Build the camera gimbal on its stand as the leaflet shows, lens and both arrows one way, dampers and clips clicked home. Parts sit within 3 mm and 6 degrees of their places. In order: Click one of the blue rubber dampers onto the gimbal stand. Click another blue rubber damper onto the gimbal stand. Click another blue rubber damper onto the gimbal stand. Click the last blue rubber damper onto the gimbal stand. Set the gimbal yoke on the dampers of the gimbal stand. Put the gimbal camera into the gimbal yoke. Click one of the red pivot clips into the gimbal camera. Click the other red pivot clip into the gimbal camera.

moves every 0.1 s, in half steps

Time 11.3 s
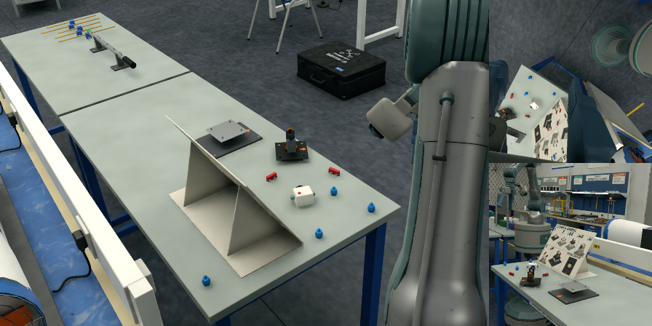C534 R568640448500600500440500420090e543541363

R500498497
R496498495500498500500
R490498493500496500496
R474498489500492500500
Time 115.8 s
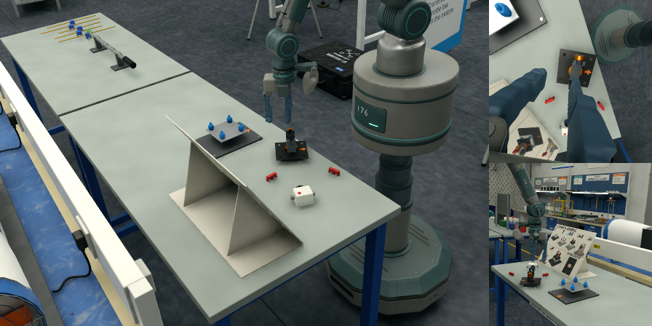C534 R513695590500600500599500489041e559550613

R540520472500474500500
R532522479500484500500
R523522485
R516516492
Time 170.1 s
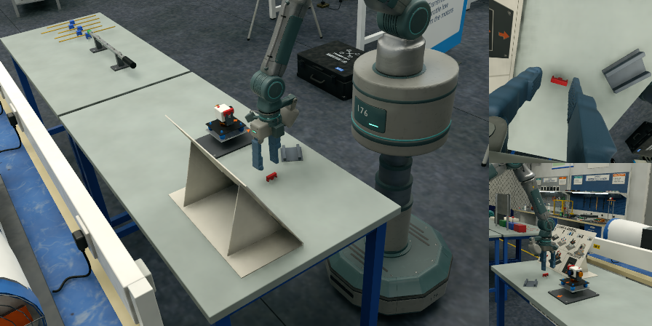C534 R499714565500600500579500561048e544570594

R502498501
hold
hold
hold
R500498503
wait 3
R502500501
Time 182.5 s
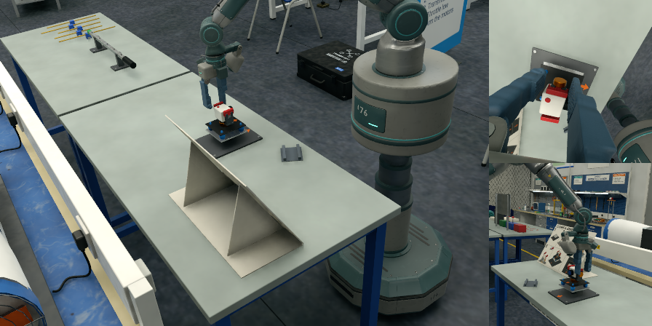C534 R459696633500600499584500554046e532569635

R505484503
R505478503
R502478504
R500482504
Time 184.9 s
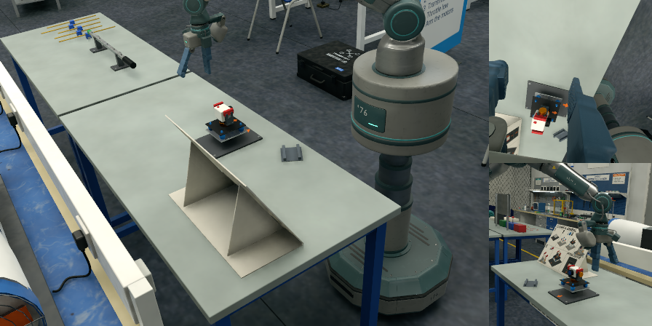C534 R446681666500600500584500554090e530573652

hold
hold
hold
hold
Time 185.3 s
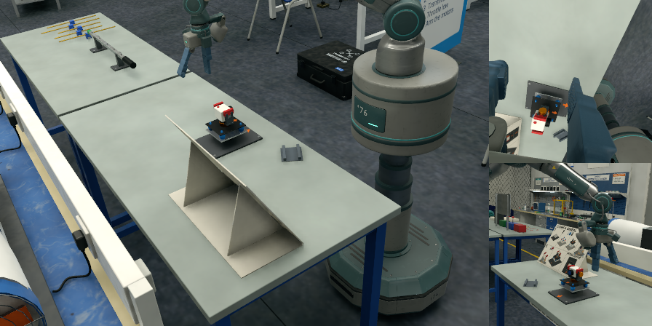C534 R446681666500600500584500554090e530573652

done
